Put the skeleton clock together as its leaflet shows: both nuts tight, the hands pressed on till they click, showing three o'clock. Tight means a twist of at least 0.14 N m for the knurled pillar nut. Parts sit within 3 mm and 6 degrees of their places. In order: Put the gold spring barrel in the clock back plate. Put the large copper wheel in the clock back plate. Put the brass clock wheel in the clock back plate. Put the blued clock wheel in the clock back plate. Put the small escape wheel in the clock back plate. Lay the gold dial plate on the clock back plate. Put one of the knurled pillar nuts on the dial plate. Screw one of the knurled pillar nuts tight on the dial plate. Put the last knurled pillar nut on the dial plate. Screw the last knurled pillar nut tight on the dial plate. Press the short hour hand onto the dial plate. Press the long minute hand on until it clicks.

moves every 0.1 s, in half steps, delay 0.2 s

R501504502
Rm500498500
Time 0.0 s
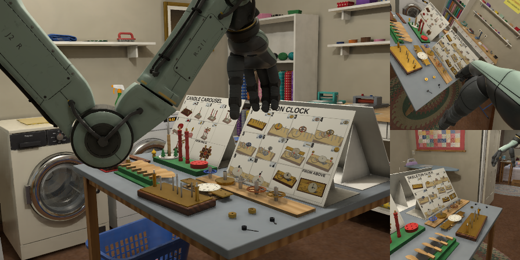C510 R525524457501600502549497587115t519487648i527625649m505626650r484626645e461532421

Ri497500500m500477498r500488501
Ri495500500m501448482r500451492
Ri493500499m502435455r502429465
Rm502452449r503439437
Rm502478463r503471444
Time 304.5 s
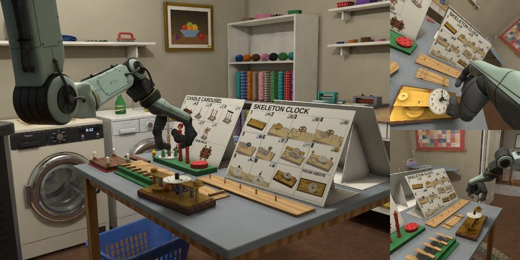C510 R480562539504600501594496534014t522533629i523580631m508552589r487548580e427518450

R501494504500482500500
R501504504500496500500
hold
hold
hold
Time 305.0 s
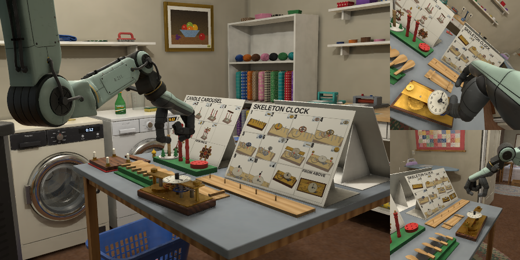C510 R481558538502600501583498556014t522533629i523580631m508552589r487548580e426518447

hold
R502506499
hold
R501504502
hold
hold
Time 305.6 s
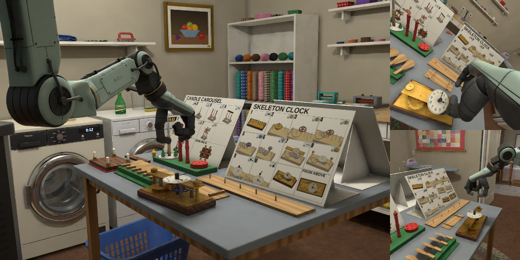C510 R481558538502600502583498556014t522533629i523580631m508552589r487548580e426518446

hold
hold
hold
hold
hold
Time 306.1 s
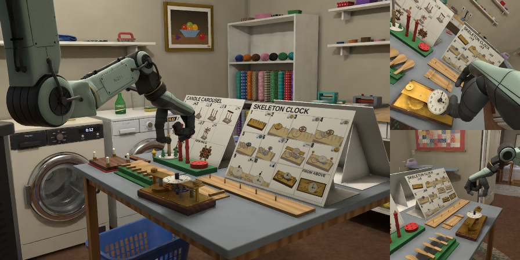C510 R481558538502600502583498556014t522533629i523580631m508552589r487548580e426518446

hold
hold
hold
hold
hold
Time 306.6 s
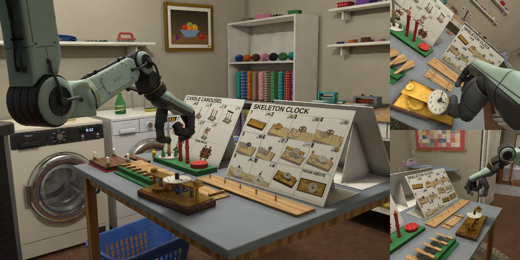C510 R481558538502600502583498556014t522533629i523580631m508552589r487548580e426518446

done
